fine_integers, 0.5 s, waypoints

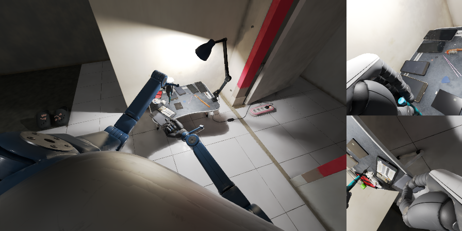R 654 373 364, 32 87 38, 13 35 -93, 0, tips 46 111 135, 41 156 173, 7 57 91, -14 54 83, -31 53 78. L 852 461 381, 6 -1 -100, -96 -26 -5, 4, tips 21 -54 176, 33 -79 178, 8 -81 177, -14 -61 79, -32 -60 72. Camera 124 39 1115, 57 30 -76, 47 -88 0
65350,37258,36374,-11732,2059,-3049,0,4640,11082,13451,4094,15608,17280,748,5730,9051,-1399,5365,8327,-3116,5283,7755,85197,46081,38074,-24711,18909,-801,428,2104,-5449,17620,3332,-7897,17782,849,-8118,17691,-1424,-6127,7941,-3153,-5983,7228

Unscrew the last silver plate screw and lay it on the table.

65345,37323,36336,-11778,2112,-3013,0,4629,11166,13470,4092,15647,17233,748,5733,9043,-1407,5372,8321,-3088,5288,7743,85202,46136,38012,-24724,18880,-789,0,2180,-6355,17330,3333,-7726,17651,805,-7441,17419,-1442,-6149,7914,-3099,-5988,7239
